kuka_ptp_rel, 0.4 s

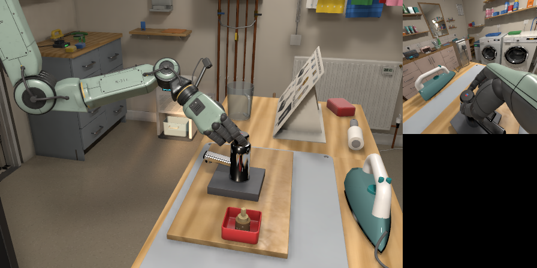R joints -8 5 96 -43 -65 114, 680 -45 169, 71 7 -71, 11 -99 0, 21, tips 22 28 148, 21 82 150, 8 54 76, -14 52 67. Torso joints 841. Base. Camera 521 -963 607, 6 91 -42, 100 -6 0

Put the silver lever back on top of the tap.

PTP_REL {A1 -0.01, A2 -0.19, A3 1.45, A4 0.35, A5 -0.86, A6 -0.87}
GRIP(6.0)
